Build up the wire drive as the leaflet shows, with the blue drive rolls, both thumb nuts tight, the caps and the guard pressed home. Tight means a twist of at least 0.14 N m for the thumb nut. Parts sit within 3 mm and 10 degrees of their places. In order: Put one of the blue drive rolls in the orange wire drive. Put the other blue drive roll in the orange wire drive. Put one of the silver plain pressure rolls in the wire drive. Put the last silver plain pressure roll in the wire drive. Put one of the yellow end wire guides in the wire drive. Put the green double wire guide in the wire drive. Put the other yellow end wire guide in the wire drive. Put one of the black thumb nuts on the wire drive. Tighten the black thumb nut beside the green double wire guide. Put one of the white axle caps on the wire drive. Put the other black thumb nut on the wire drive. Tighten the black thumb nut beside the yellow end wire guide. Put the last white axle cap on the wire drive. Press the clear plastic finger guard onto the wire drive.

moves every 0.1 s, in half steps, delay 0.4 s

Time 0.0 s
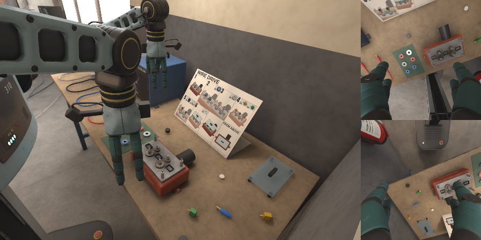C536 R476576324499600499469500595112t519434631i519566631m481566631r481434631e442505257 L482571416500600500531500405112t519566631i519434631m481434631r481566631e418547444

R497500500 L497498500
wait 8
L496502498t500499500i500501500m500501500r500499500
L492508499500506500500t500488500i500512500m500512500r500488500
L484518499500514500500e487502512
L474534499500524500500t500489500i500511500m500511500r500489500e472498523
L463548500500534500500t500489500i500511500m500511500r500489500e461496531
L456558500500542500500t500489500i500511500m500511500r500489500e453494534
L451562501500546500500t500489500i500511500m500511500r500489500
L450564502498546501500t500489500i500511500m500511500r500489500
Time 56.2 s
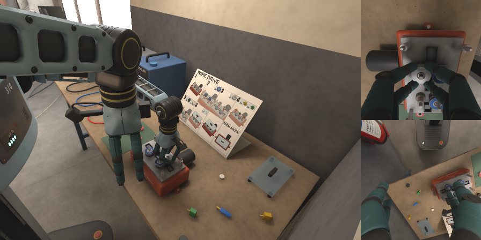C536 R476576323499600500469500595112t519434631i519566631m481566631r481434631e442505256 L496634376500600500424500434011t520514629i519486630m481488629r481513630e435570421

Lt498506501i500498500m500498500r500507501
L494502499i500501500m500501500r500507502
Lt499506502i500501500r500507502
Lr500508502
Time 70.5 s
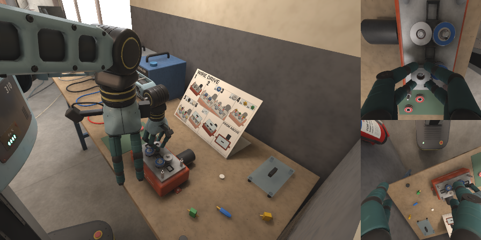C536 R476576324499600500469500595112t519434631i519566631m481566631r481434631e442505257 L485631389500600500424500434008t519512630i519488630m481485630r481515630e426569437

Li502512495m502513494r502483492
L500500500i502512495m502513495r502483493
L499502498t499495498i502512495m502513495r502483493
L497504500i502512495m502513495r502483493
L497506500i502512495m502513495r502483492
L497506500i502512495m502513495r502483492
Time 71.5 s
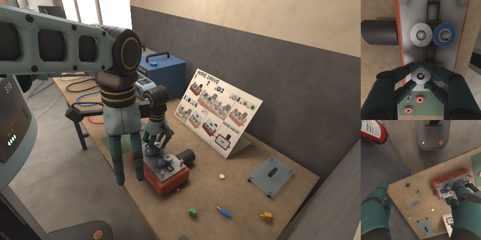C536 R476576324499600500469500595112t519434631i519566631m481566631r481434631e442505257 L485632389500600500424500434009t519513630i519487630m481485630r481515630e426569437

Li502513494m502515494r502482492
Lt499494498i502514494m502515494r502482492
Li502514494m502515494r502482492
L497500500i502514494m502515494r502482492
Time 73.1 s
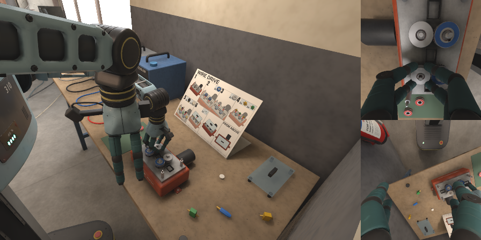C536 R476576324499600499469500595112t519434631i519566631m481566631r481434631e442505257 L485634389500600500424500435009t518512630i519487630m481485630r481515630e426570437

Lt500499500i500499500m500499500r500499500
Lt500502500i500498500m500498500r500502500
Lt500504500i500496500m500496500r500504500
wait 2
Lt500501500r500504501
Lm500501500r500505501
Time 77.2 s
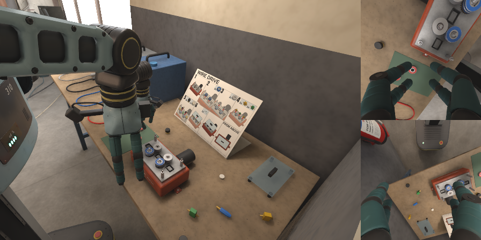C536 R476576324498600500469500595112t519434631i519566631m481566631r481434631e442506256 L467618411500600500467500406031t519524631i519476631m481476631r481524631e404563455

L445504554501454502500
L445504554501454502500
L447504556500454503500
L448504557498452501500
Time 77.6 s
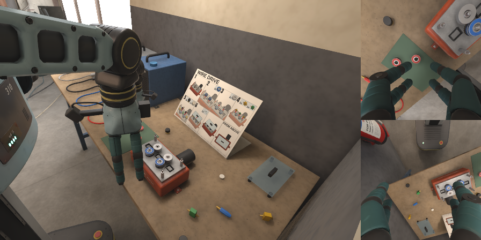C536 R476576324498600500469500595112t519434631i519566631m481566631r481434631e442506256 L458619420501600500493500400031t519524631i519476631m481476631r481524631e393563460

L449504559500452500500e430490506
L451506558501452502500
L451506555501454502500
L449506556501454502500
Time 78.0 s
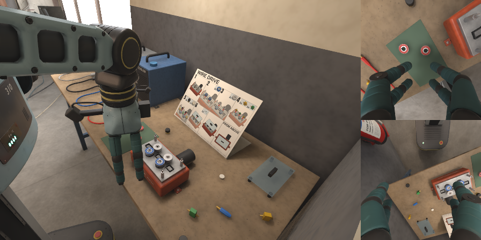C536 R476576324498600500469500595112t519434631i519566631m481566631r481434631e442506256 L450620429500600499519499402031t519524631i519476631m481476631r481524631e381563462

L445504557500454500500
L443504558500454500500
L445504560501454502500
L445504560501452502500
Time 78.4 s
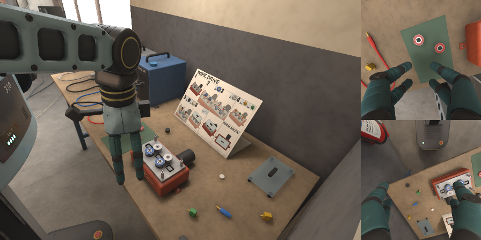C536 R476576324499600499469500595112t519434631i519566631m481566631r481434631e442505257 L443621438500600499541499409031t519524631i519476631m481476631r481524631e372561463

L446500559501452502500
L448500557501452502500
L448500557501454502500
L448502557502454499500
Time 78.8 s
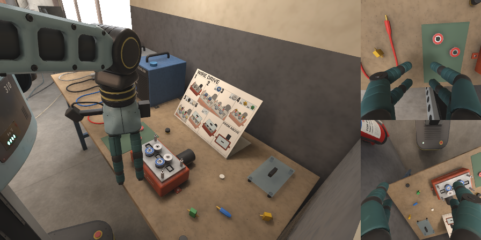C536 R476576324499600499469500595112t519434631i519566631m481566631r481434631e442505257 L433622449500600499566499425031t519524631i519476631m481476631r481524631e358560461

L448508557502454499500
L448524557500456500500e458498483
L448544557501460502500
L456568552501472502500
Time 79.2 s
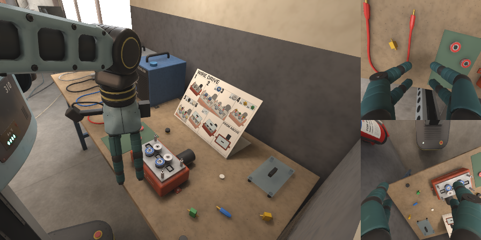C536 R476576324499600499469500595112t519434631i519566631m481566631r481434631e442505257 L425622458500600499583500445031t519524631i519476631m481476631r481524631e349558459

L464584543
L470584534
L476574525502498499500
L483556517
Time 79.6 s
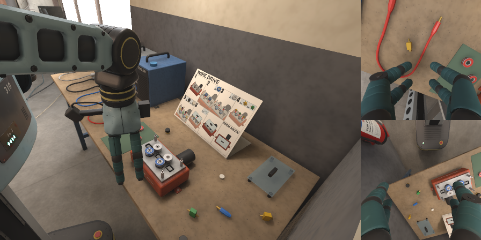C536 R476576324499600499469500595112t519434631i519566631m481566631r481434631e442505257 L418627467500600499593500463031t519524631i519476631m481476631r481524631e344558456

L487540512
L493522507
hold
hold
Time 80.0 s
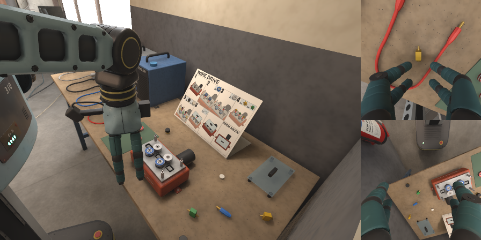C536 R476576324499600499469500595112t519434631i519566631m481566631r481434631e442505257 L413641473500600499595500467031t519524631i519476631m481476631r481524631e344558457

hold
hold
hold
hold
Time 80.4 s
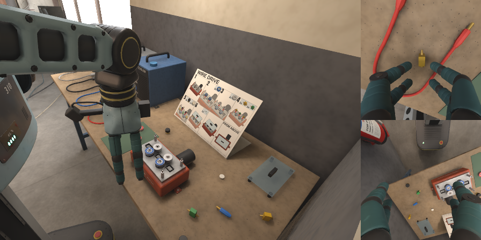C536 R476576324499600499469500595112t519434631i519566631m481566631r481434631e442505257 L412644474500600500595500467031t519524631i519476631m481476631r481524631e345558457

L502498496
hold
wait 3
L498500497
L499504496
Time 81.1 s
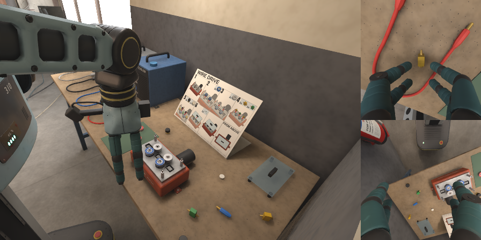C536 R476576324499600499469500595112t519434631i519566631m481566631r481434631e442505257 L413644474500600500595500467031t519524631i519476631m481476631r481524631e345558457

L499510496
L500516497
L500520497
L498520497
L496522495
L496522495
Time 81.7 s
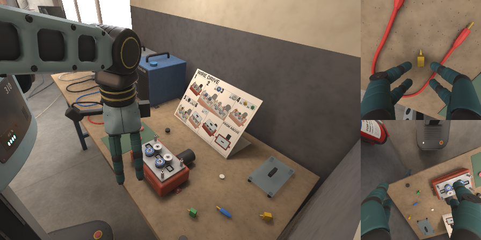C536 R476576324499600499469500595112t519434631i519566631m481566631r481434631e442505257 L413645474500600500595500467031t519524631i519476631m481476631r481524631e346558457

L498520494
L499516496
L500512497
hold
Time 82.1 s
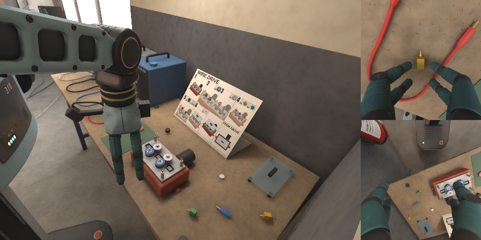C536 R476576324499600499469500595112t519434631i519566631m481566631r481434631e442505257 L413649473500600500595500467031t519524631i519476631m481476631r481524631e347559458

hold
L498500497
hold
hold
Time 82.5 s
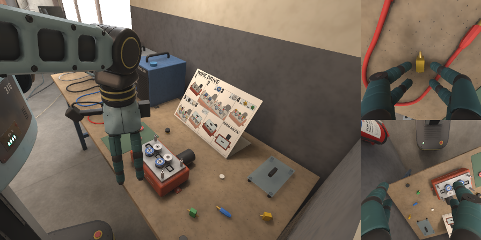C536 R476576324499600499469500595112t519434631i519566631m481566631r481434631e442505257 L413652473500600500595500467031t519524631i519476631m481476631r481524631e348559458

hold
Lt500494500i500507500m500506500r500494500
Lt500488500i500513500m500512500r500488500
Lt500488500m500512500
Lt500497499i500505498m500505499r500495499
Lt500492497i500513495m500513495r500488496
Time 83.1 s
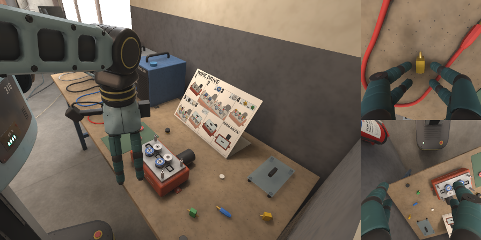C536 R476576324499600499469500595112t519434631i519566631m481566631r481434631e442505257 L413652473500600500595500467031t519524631i519476631m481476631r481524631e348559458

Lt500487494i500521490m500519491r500481491
Lt500484493i500523489m500521489r500479489
Lm500515492r500485492
Li500522489r500485492
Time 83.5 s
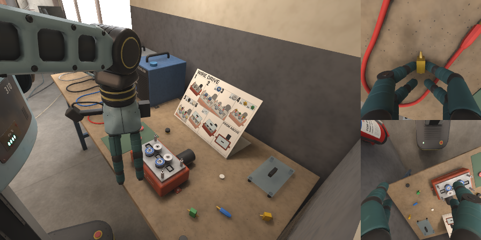C536 R476576324499600499469500595112t519434631i519566631m481566631r481434631e442505257 L413652473500600500595500467012t519514631i519486631m481487631r481513631e348559458

hold
hold
L499488498
L497476500
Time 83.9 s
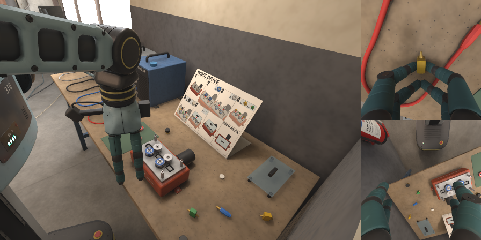C536 R476576324499600499469500595112t519434631i519566631m481566631r481434631e442505257 L413652473500600500595500467008t519512630i519488630m481495628r481506628e348559458

L498464497500506500500
L501456494500512500500
L507436485500524500500
L510418480500534500500e479498491
L516410471500540500500
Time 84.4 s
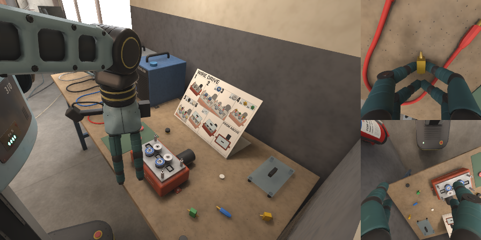C536 R476576324499600499469500595112t519434631i519566631m481566631r481434631e442505257 L412650473500600500594500467008t519512630i519488630m481495628r481506628e347559458

L520414463500544500500
L526432454500546500500
L534452448500548500500
L539470445500548500500
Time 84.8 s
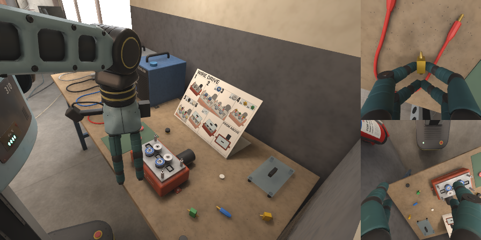C536 R476576324498600499469500595112t519434631i519566631m481566631r481434631e442505257 L414638471500600500588500452008t519512630i519488630m481495628r481506628e343558456

L542480442498546501500
L541486444498546501500
L542486445500546500500
L541486444500546500500
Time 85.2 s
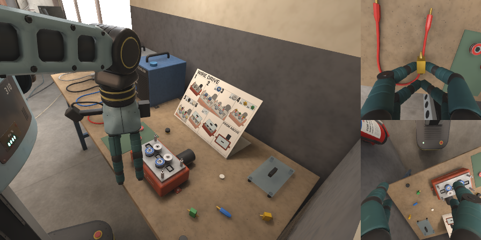C536 R476576324499600499469500595112t519434631i519566631m481566631r481434631e442505257 L418630464501600500575500434008t519512630i519488630m481495628r481506628e344558456

L541484444500546500500
L539484442500546500500
L541486441500546500500
L539488442500546500500e553504511
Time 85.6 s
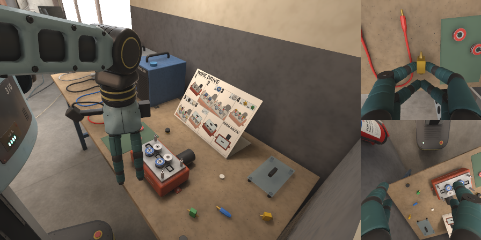C536 R476576324499600499469500595112t519434631i519566631m481566631r481434631e442505257 L426627455500600500552500415008t519512630i519488630m481495628r481506628e351559459

L542488445499546498500
L541486448499548498500
L543486447499548498500
L541486444500546500500e562504507
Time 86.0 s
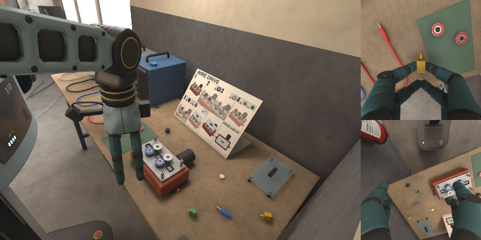C536 R476576324499600499469500595112t519434631i519566631m481566631r481434631e442505257 L433625446499600500529500404008t519512630i519488630m481495628r481506628e359561461

L541486441500546500500
L541484441500546500500
L539484442500546500500
L541484444499546498500
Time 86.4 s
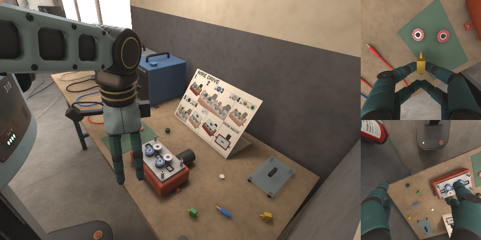C536 R476576324499600499469500595112t519434631i519566631m481566631r481434631e442504257 L440623437500600500503500400008t519512630i519488630m481495628r481506628e368562463

L541484444499546498500
L540484446499546498500
L540484446500546500500
L542484445500546500500e567494486
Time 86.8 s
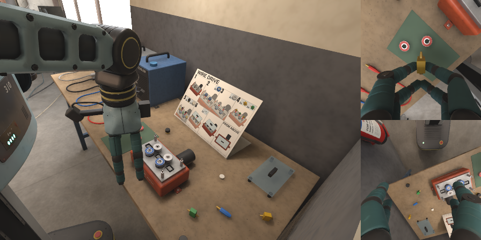C536 R476576324499600499469500595112t519434631i519566631m481566631r481434631e442504257 L447621428499600500477500403008t519512630i519488630m481495628r481506628e379562463

L542484445500546500500
L542484445499546498500
L541484444499546498500
L546488437499542498500
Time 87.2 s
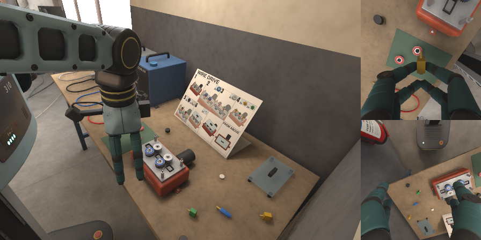C536 R476576324499600499469500595112t519434631i519566631m481566631r481434631e442505257 L454618420499600500453500412008t519512630i519488630m481495628r481506628e390563461

L553492430499538498500
L561504424
L561520424502514499500
L547540442
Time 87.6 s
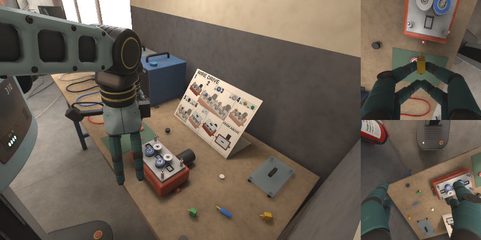C536 R476576324499600499469500595112t519434631i519566631m481566631r481434631e442505257 L460616412499600500434499425008t519512630i519488630m481495628r481506628e398562458

L527554463
L513552483
L501542494
L499530498
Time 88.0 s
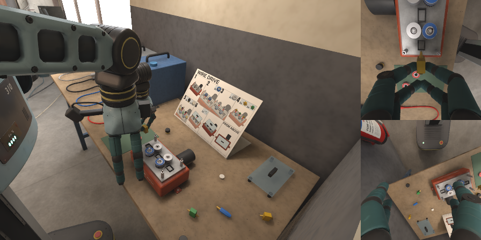C536 R476576324499600499469500595112t519434631i519566631m481566631r481434631e442505257 L471619399499600500424499435008t519512630i519488630m481495628r481506628e414563449

L497522500499500498500
L499520498
L497518500
L497518500
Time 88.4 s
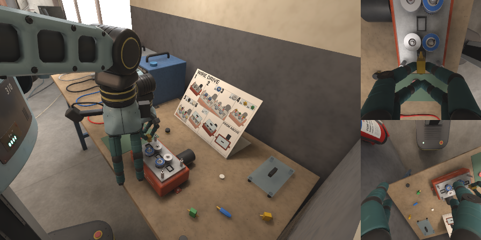C536 R476576324499600499469500595112t519434631i519566631m481566631r481434631e442505256 L472626397499600501424500435008t519512630i519488630m481495628r481506628e416566448

L497516500
L497512500
hold
hold
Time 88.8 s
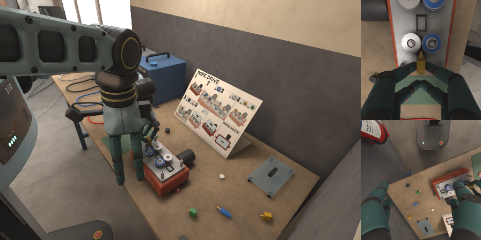C536 R476576324499600500469500595112t519434631i519566631m481566631r481434631e442505257 L472629397500600500424500435008t519512630i519488630m481495628r481506628e415568448

hold
hold
hold
hold
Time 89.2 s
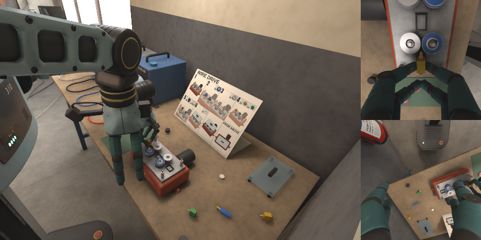C536 R476576324499600499469500595112t519434631i519566631m481566631r481434631e442505257 L472631397500600500424500435008t519512630i519488630m481495628r481506628e415568448

L497498502
hold
hold
L497500500
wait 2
L499502498
L498504497
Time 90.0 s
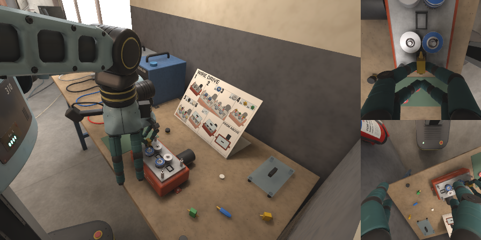C536 R476576324499600499469500595112t519434631i519566631m481566631r481434631e442505257 L472631397500600500424500435008t519512630i519488630m481495628r481506628e415568448

L498506497
L498508497
L499508498
L499506498
L499506498
hold
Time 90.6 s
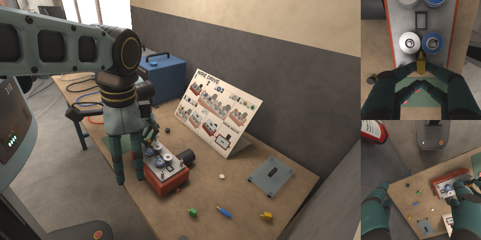C536 R476576324499600499469500595112t519434631i519566631m481566631r481434631e442505257 L472632397500600500424500435008t519512630i519488630m481495628r481506628e415569447

hold
hold
L499500498
hold
